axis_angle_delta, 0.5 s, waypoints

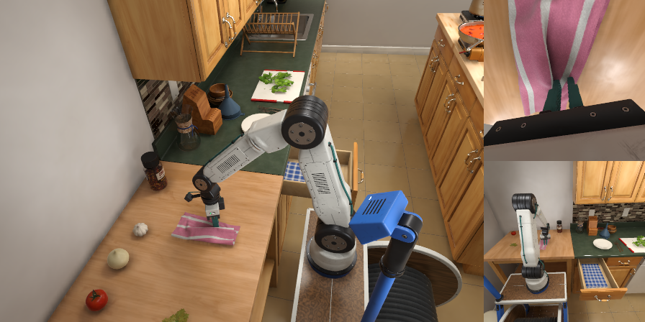R 677 -29 932, -5 11 -99, 37 -92 -12, 14. Camera 305 666 1924, 24 -71 -66, -96 -26 -8

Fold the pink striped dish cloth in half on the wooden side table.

position: -0.6 1.5 -0.1; rotation: -0.96 -0.28 -0.01 0.8; gripper: 6.3
